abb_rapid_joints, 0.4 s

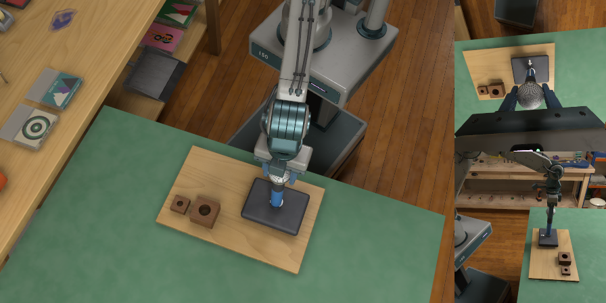R joints -27 30 2 86 -1 65 11, 550 256 204, 0 -1 -100, -31 95 -1, 49. Torso joints 530. Camera 980 495 1172, -36 -33 -87, -63 78 -3
MoveAbsJ [-26.5,29.6,1.7,85.5,-1.2,65.1,10.7], vmax, fine, tool0;
g_MoveTo 49.1;
Set_torso [530.2];

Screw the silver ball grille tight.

MoveAbsJ [-26.5,29.6,1.7,85.4,-1.2,65.3,10.7], vmax, fine, tool0;
g_MoveTo 44.1;
